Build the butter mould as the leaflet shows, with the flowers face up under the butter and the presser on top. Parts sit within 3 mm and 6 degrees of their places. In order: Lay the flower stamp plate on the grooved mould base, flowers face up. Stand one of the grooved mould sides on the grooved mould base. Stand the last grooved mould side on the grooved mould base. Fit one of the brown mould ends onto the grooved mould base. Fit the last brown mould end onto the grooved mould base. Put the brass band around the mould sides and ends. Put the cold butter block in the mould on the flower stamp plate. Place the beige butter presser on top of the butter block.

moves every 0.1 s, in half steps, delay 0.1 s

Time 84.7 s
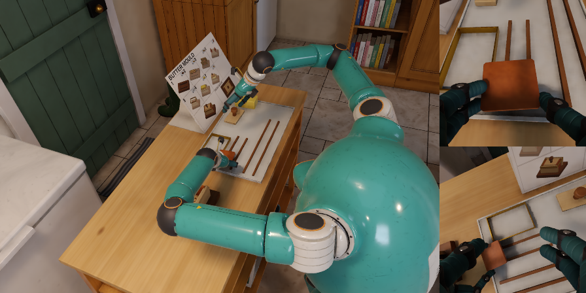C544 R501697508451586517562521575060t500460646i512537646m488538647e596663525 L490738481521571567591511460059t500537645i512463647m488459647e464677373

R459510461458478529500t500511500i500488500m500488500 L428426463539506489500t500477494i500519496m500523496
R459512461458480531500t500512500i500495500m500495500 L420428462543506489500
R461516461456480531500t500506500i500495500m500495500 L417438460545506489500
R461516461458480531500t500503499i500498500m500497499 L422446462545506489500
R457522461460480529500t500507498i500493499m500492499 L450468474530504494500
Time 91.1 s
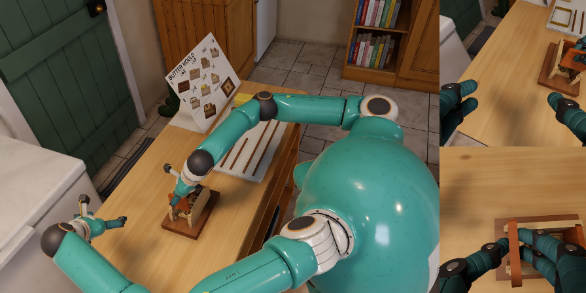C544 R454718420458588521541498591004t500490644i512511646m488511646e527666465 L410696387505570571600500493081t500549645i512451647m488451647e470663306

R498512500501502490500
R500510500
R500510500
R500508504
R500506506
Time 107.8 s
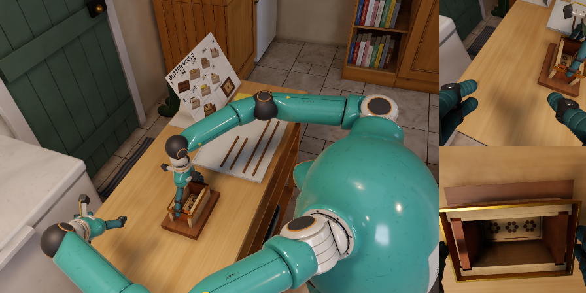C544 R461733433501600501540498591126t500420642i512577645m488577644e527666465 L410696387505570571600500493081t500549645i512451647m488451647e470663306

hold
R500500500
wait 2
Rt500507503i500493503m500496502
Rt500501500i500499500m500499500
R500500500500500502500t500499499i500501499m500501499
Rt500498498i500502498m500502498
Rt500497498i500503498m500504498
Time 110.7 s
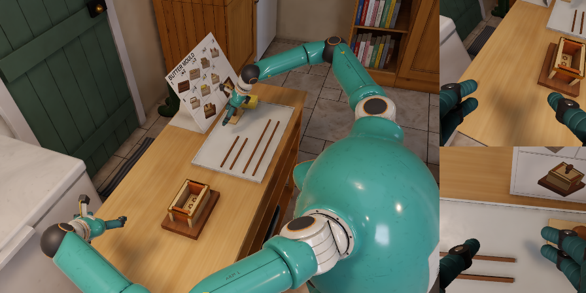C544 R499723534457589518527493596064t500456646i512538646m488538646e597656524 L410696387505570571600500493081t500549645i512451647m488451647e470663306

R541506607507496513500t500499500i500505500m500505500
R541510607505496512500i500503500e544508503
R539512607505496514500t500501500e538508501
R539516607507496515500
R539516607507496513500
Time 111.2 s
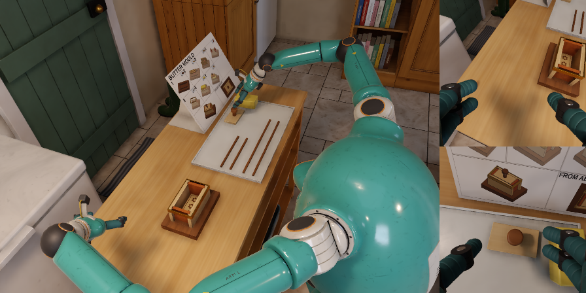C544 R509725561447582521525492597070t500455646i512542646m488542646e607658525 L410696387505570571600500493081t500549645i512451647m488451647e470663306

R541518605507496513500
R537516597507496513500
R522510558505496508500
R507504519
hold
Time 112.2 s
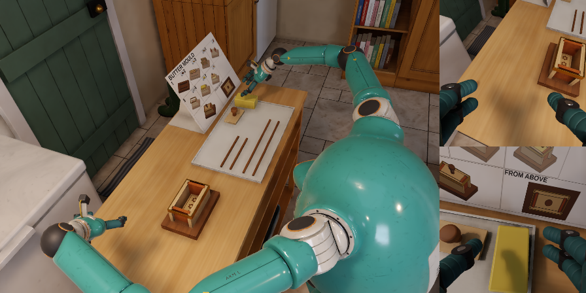C544 R517729583438575523522489597070t500456646i512542646m488543646e610666525 L410696387505570571600500493081t500549645i512451647m488451647e470663306

R504554498
R502542500
R502532500
R500524500t500504500i500496500m500496500
R500516500t500512500i500488500m500488500
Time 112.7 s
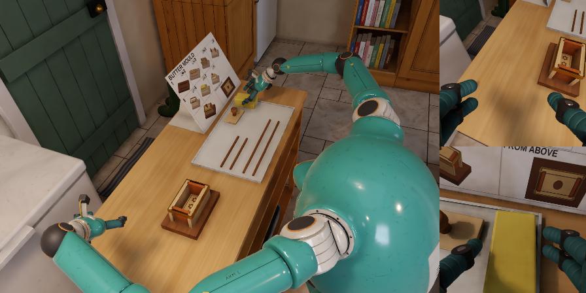C544 R518742583439576522523490597068t500457646i512542646m488542646e609673525 L410696387505570571600500493081t500549645i512451647m488451647e470663306

Ri500488500m500488500
R500502500t500512500i500488500m500488500
Rt500505500i500497500m500499500
Rt500512497i500494499m500491499
Rt500523493i500485496m500482496
R500496498t500531488i500478493m500475493
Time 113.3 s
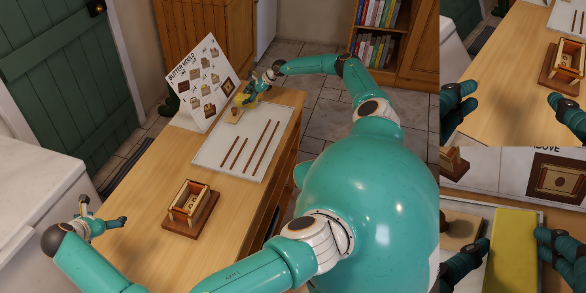C544 R518742583439576523523490597050t500466646i512532647m488535647e609673525 L410696387505570571600500493081t500549645i512451647m488451647e470663306

R495468488500496500500t500529489i500477493m500475493
R488434473500490500500t500530489i500474492m500472492
R479420450500484500500
R473428428498478500500e514454497
R468432416498476500500
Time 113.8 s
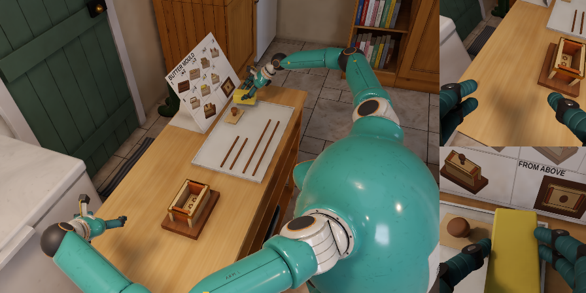C544 R516731577437576518516489598047t500469645i512532647m488534647e612667525 L410696387505570571600500493081t500549645i512451647m488451647e470662306

R464432411500474500500
R466436407500472500500
R466434407500472500500
R467442405500472500500
R465456401498470500500
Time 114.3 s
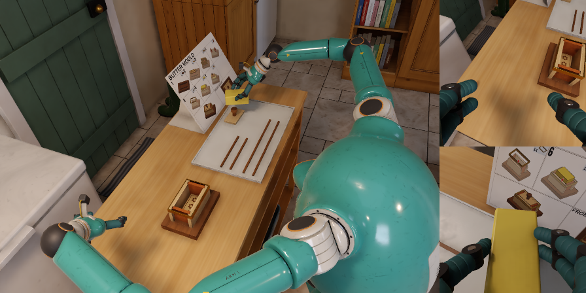C544 R506713552435576503492489599047t500469645i512532647m488534647e614658525 L410696387505570571600500493081t500549645i512451647m488451647e470662306

R461470395498470500500
R459478393498468502500
R460482391500468502500e464496501
R459484393500468500500e454498501
R457484393500468500500e448502498
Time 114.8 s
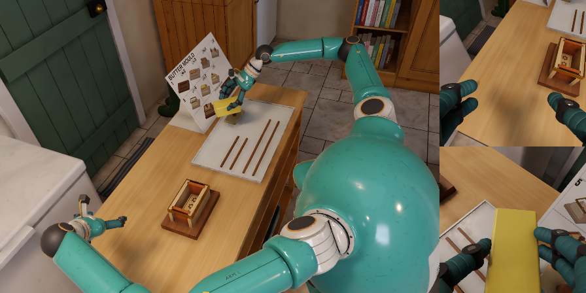C544 R495705520437576482461490591047t500469645i512532647m488534647e604656525 L410697387505571571600500493081t500549645i512451647m488451647e470663306

R457480395500468500500e444502496
R459482395498468500500e438502494
R459486395498468500500e434506491
R459480393500468502500e433504487
R460484391500468500500e425502481
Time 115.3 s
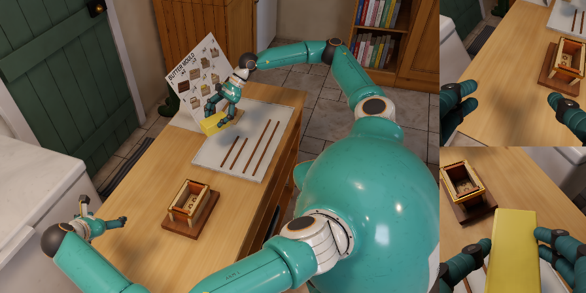C544 R484701493445576465437490577047t500469645i512532647m488534647e591657523 L410697387505570571600500493081t500549645i512451647m488451647e470663306

R459492393500470500500e421506476
R459502399500470502500e420510470
R461520401498470500500
R461528405498472500500
R463540405500474500500
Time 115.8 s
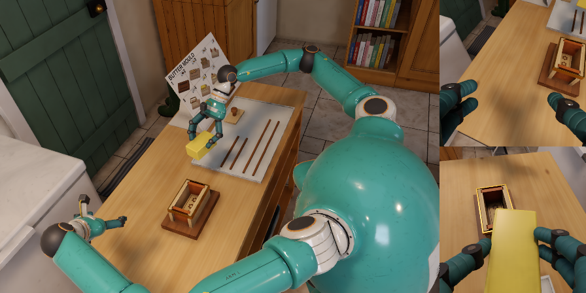C544 R473700464457575450417490555047t500469645i512532647m488534647e569660516 L410696387505570571600500493081t500549645i512451647m488451647e470662306

R465540405500474502500
R466540409500474502500
R468544416500476502500
R476546436500482500500
R485546461500488500500
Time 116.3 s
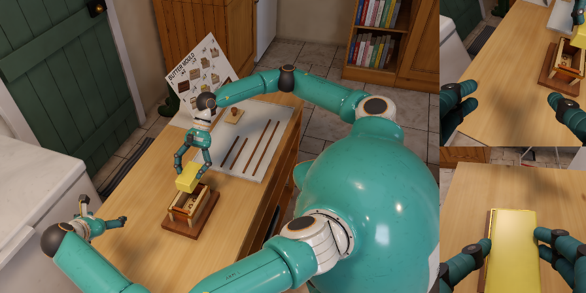C544 R463712438471575441406490533047t500469645i512532647m488534647e549669502 L410696387505570571600500493081t500549645i512451647m488451647e470663306

R493528483
hold
hold
hold
R500500500
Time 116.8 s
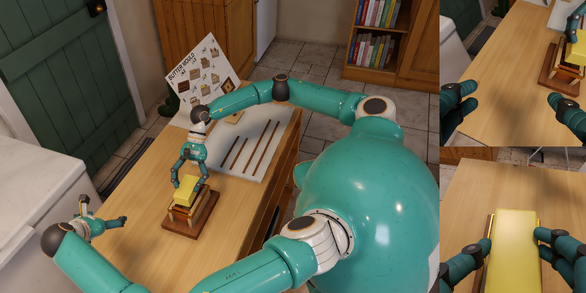C544 R462718433474575439405490528047t500469645i512532647m488534647e545673498 L410696387505570571600500493081t500549645i512451647m488451647e470662306

R500504502500504502500
R500508502502506504500e507494509
R502510504502506504500e507496511
R500508502500506504500e507500509
R500510502500504504500
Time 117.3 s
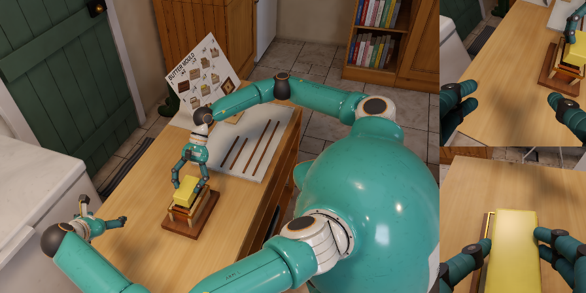C544 R461721433469575441406487532047t500469645i512532647m488534647e547673500 L410697387505570571600500493081t500549645i512451647m488451647e470663306

R500506500
R502510500
R502510500
R500510500
R500510500
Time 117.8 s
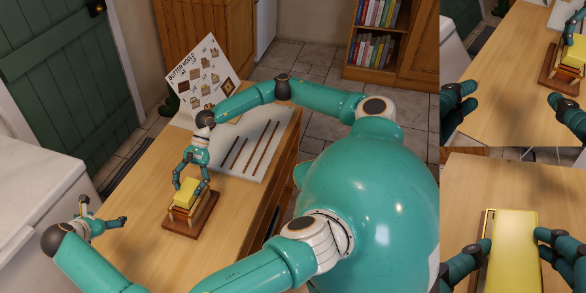C544 R461724433468574441407486533047t500469645i512532647m488534647e547675500 L410696387505570571600500493081t500549645i512451647m488451647e470663306

R500508500
R502508500
R500510500t500529490m500471491
R500512502
R500510502
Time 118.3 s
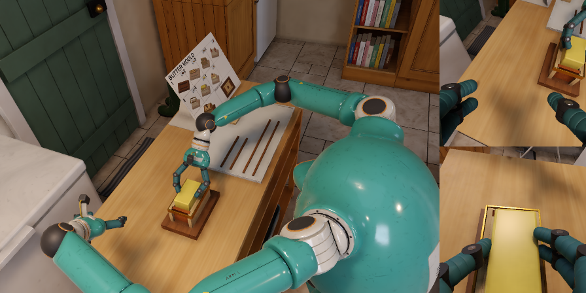C544 R461726433468574441407486533047t500469645i512532647m488534647e547676500 L410696387505570571600500493081t500549645i512451647m488451647e470663306

R500510500
R500510500
R502510500
R502510500
R500508500
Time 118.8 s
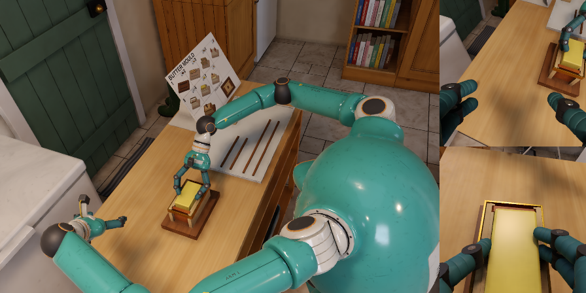C544 R462729433468574441407486533047t500469645i512532647m488534647e547678500 L410696387505570571600500493081t500549645i512451647m488451647e470663306

R500498500
hold
hold
hold
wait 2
R500500500498500500500t500522494i500480495m500478495
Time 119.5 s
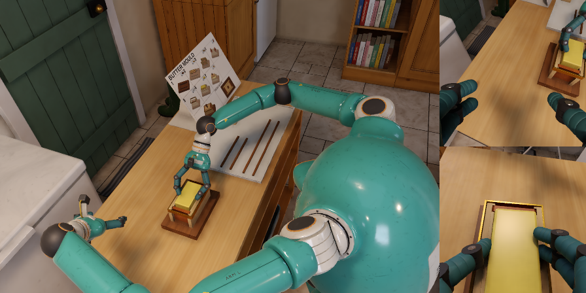C544 R462729433468574441407486533047t500469645i512532647m488534647e547678500 L410696387505570571600500493081t500549645i512451647m488451647e470663306

Rt500508499i500493499m500492499
R500500500t500499500i500501500m500501500
Rt500498500i500502500m500502500
Rt500497500i500504500m500503500
R502498504t500496500i500505500m500503500
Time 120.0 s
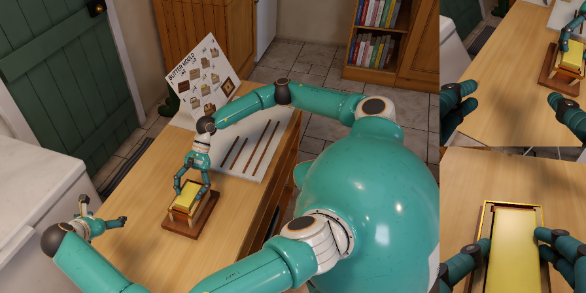C544 R461729433468574440407486533051t500467645i512532647m488537647e548678500 L410696387505570571600500493081t500549645i512451647m488451647e470663306

R509476521498508500500t500491500i500509500m500507500
R515456543498518502500t500503500i500496500m500495500
R525460574498530502500t500505500i500495499m500495499
R535476597496542500500t500505500
R540486609494546500500t500503500i500497500m500495500
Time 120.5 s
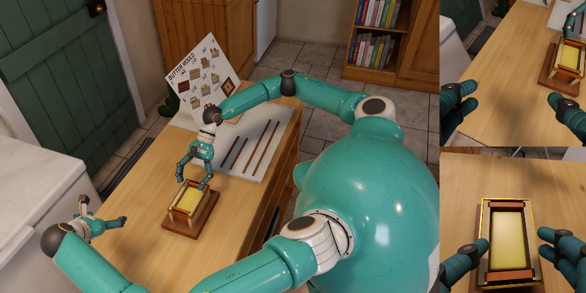C544 R465722446457573446414486549051t500466646i512534646m488536647e560672511 L410696387505570571600500493081t500549645i512451647m488451647e470663306

R540488611494546500500t500504499i500497500m500496500
R540494609496548500500t500501500i500498500m500497500e585464542
R540500609496548500500t500504499i500497499m500497499e582464534
R538504609496548500500t500499500i500500501m500499500
R538508611496548500500i500501500
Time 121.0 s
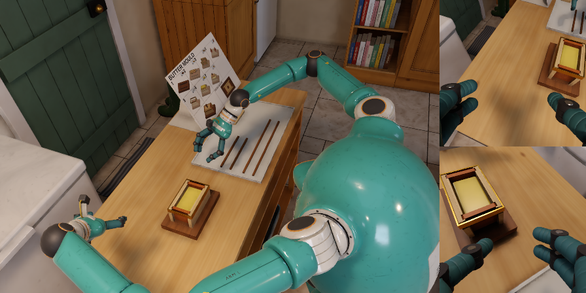C544 R475720474439571465441489580045t500469645i512530646m488531646e580665521 L410697387505570571600500493081t500549645i512451647m488451647e470663306

R538506611494548500500
R540506611494548500500
R538506611496548500500
R538506609496548500500
R538506611496548500500e546494501
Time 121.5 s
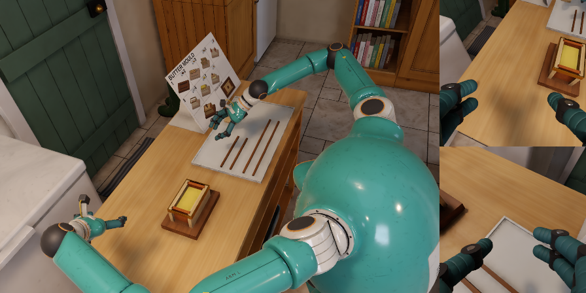C544 R486722505429570492482493598046t500468645i512531646m488531647e598662525 L410696387505570571600500493081t500549645i512451647m488451647e470663306

R536508611496548500500e536496501
R536512611496548500500e530502500
R537520607496546500500e522510502
R533516605498546502500e516508501
R535522603498546500500
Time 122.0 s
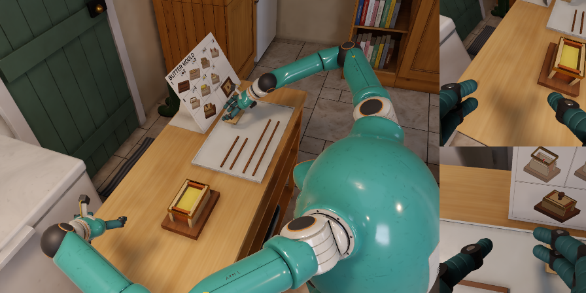C544 R496724536431570521527497596046t500468645i512531646m488531647e608662525 L410696387505570571600500493081t500549645i512451647m488451647e470662306

R535520603496544500500
R531522594496540500500
R520516560498526500500
hold
hold
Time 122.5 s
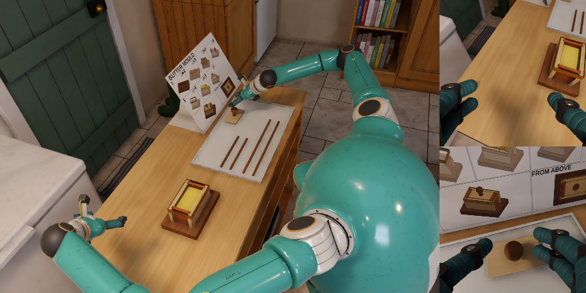C544 R505730561443571542560500580046t500468645i512531646m488531647e609666526 L410696387505570571600500493081t500549645i512451647m488451647e470663306

hold
hold
hold
R494522496502502500500
R490542493
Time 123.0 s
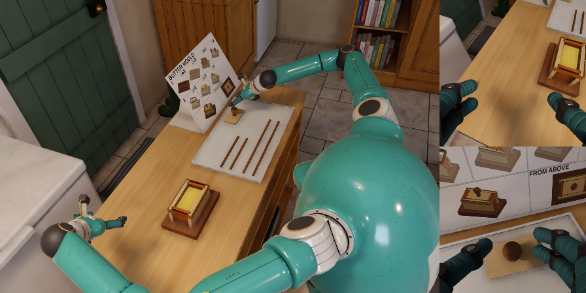C544 R505730561443571543560500580046t500468645i512531646m488531647e609666526 L410696387505570571600500493081t500549645i512451647m488451647e470663306

R492548495
R496538500
R500530500
R500522498t500503500i500496500m500496500
R500512498502500498500t500511500i500489500m500488500
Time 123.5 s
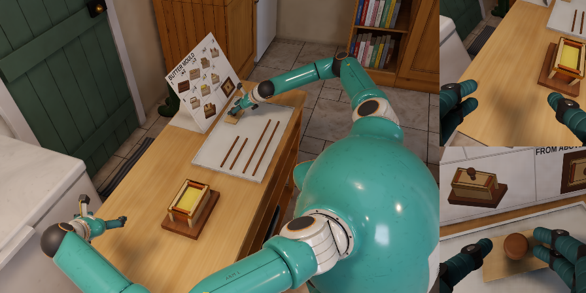C544 R503741560444570543561499580046t500468645i512531646m488531647e605672526 L410696387505570571600500493081t500549645i512451647m488451647e470663306

Rt500511500i500489500m500488500
R500502500500500500500t500511500i500489500m500489500
R500502500t500503499i500498499m500497499
Rt500511496i500492498m500491497
Rt500520492i500486495m500484494
R500496498t500524489i500483493m500480492
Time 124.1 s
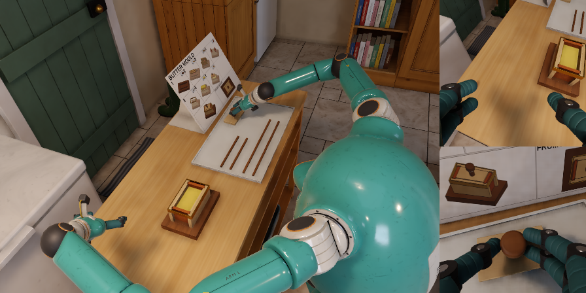C544 R503742560444570544561499580022t500480644i512519646m488519646e605673526 L410696387505570571600500493081t500549645i512451647m488451647e470663306

R495470486i500483493
R490446469t500526487i500480492m500477490
R480446442t500525488m500478492e492472499
R472458418
R467464405500498500500i500481493m500479492
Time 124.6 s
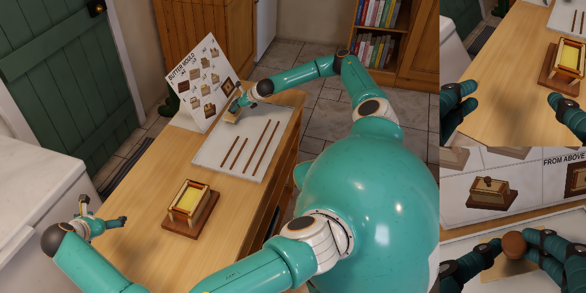C544 R501734553444570544561499580019t500482644i512518645m488518646e605669526 L410696387505570571600500493081t500549645i512451647m488451647e470663306

R469470404
R467470401500498500500t500524489m500480492
R465472399e444500494
R463478397t500523489i500482494m500481492e437500490
R463484397500498500500
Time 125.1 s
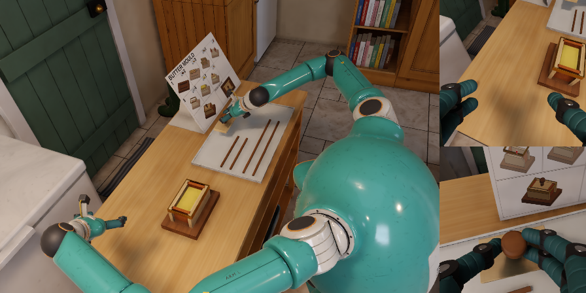C544 R491724523443570543559499580019t500482644i512518645m488518646e591669524 L410697387505570571600500493081t500549645i512451647m488451647e470663306

R463482397
R467486395498498498500
R465482395t500522490i500483493
R465484397m500482492
R463486397500498500500i500483494
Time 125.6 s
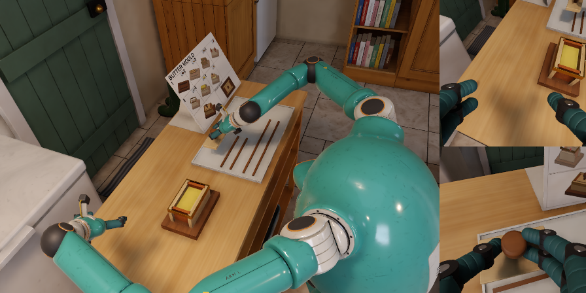C544 R481720494443571542558499581019t500482644i512518646m488518646e569672516 L410696387505570571600500493081t500549645i512451647m488451647e470662306

R463486397e415498450
R465486397
R465486395500498500500
R463488395
R465494397500498500500
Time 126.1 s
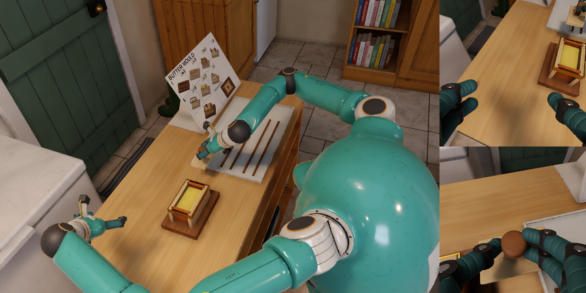C544 R472716468443571541557499582019t500482644i512518646m488518646e551672504 L410696387505570571600500493081t500549645i512451647m488451647e470663306

R467498399
R467500401
R469504406500498500500
R472510414
R480522438
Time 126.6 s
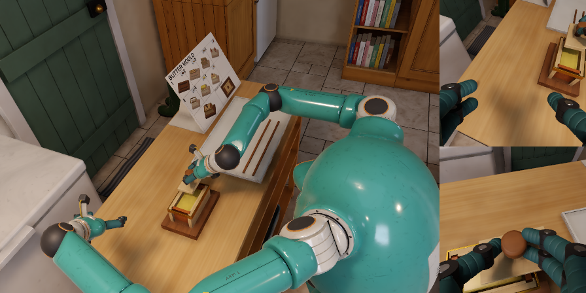C544 R463716441442571541556498583019t500482644i512518646m488518646e534672482 L410696387505570571600500493081t500549645i512451647m488451647e470663306

R489530463
R495522484
hold
hold
hold
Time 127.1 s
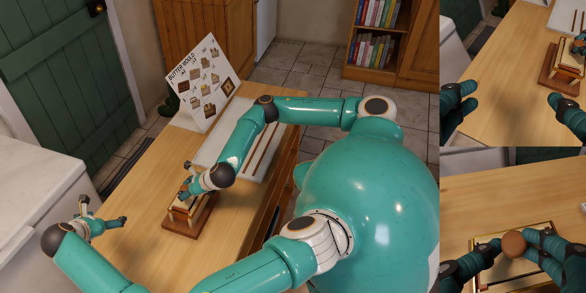C544 R459721431442571541556498583019t500482644i512518646m488518646e530675473 L410696387505570571600500493081t500549645i512451647m488451647e470663306

R508500505499498512500e507492517
R515502509498498522500e510486529
R514504507497498516500e507490521
R506506502
R500502500
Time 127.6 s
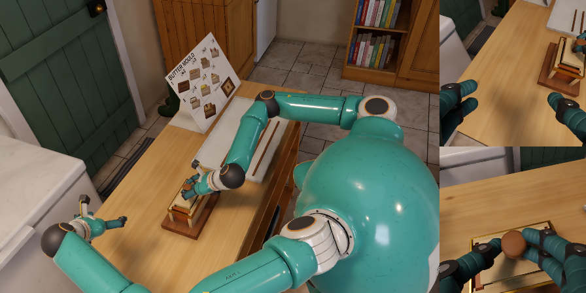C544 R462722432434565538554506584019t500482644i512518646m488517646e532673477 L410697388505570571600500493081t500549645i512451647m488451647e470663306

hold
hold
hold
R500502500500502500500
R500504500500502502500
R500506500
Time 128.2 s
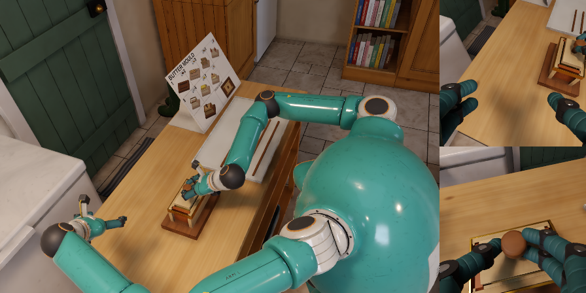C544 R462722432434565539555506583019t500482644i512518646m488517646e532674477 L410696387505570571600500493081t500549645i512451647m488451647e470663306

R500508500500500502500
R500510500
R500512500
R500512500
R500512500
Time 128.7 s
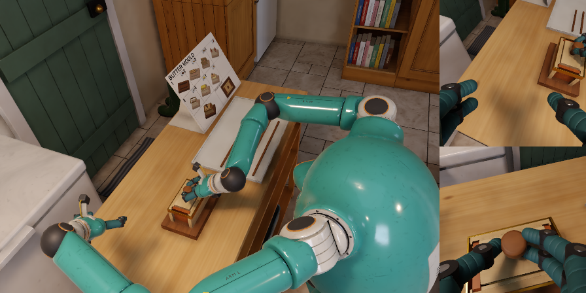C544 R462725433434564539555507583019t500482644i512518646m488517646e532675477 L410696387505570571600500493081t500549645i512451647m488451647e470663306

hold
hold
R502502500502500500500t500517493i500486495m500486495
R502502500502500502500t500507498i500494499m500494499
Rt500499500i500501500m500501500
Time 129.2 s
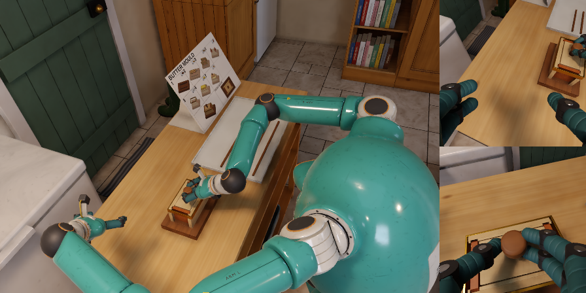C544 R462726432433563540555506583020t500481645i512518646m488518646e532676476 L410696387505570571600500493081t500549645i512451647m488451647e470663306

R500502500t500498500i500502500m500502500
Rt500497500i500503500m500503500
R500496502t500497500i500503500m500504500
R506468506t500489500i500511500m500512500
R513440513
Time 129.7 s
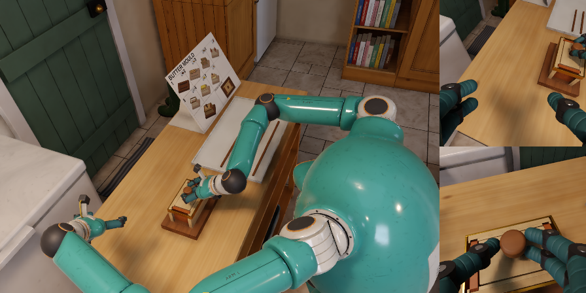C544 R462725433433563540555506583028t500477645i512522646m488522646e532676476 L410697387505570571600500493081t500549645i512451647m488451647e470663306

R528436530e516436535
R545446549e528436554
R560456566e541456571
R567468575m500501500e553474580
R569472579t500499501
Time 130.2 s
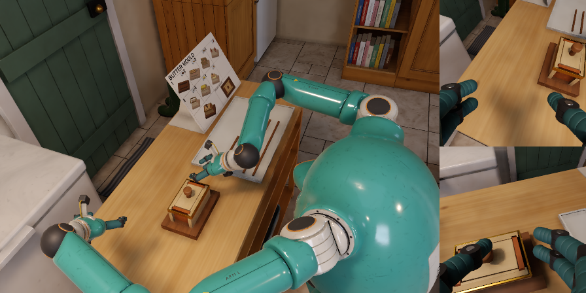C544 R473710445433563539555507583047t500468645i512532646m488531646e538663489 L410697387505570571600500493081t500549645i512451647m488451647e470663306

R569476579
R571486579
R563494575
R537498545
R511500515
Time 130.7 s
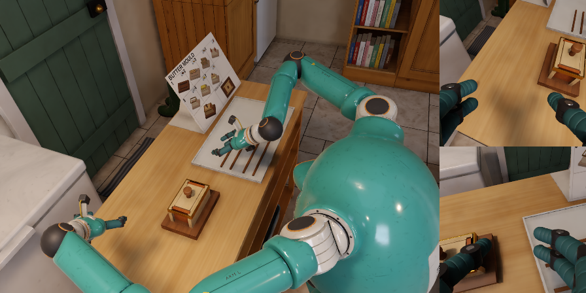C544 R491706466433563539555507583048t500467646i512532646m488532646e558659510 L410696388505570571600500493081t500549645i512451647m488451647e470663306

R500500500
hold
R500500500
hold
hold
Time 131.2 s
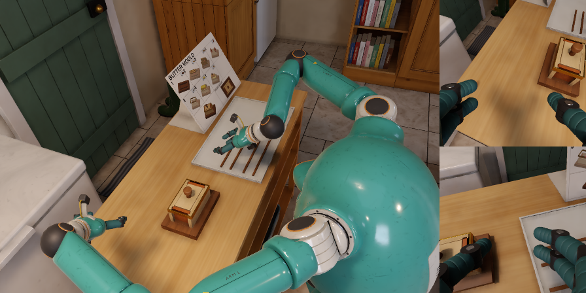C544 R492706466433563540555506583048t500467646i512532646m488532646e560658511 L410696387505570571600500493081t500549645i512451647m488451647e470663306

hold
hold
hold
hold
hold
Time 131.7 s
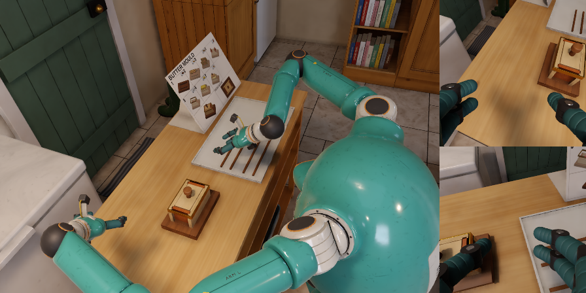C544 R492706466433563540555506583048t500467646i512532646m488532646e560659511 L410696387505570571600500493081t500549645i512451647m488451647e470663306

hold
hold
hold
hold
hold
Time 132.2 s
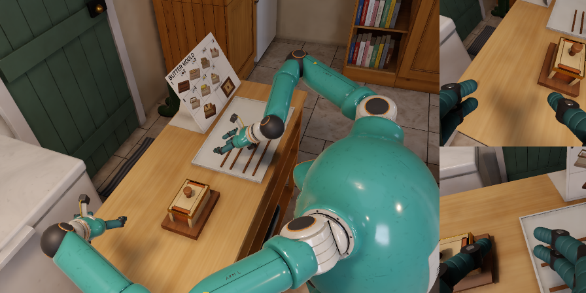C544 R492706466433563540555506583048t500467646i512532646m488532646e560659511 L410696387505570571600500493081t500549645i512451647m488451647e470663306

done
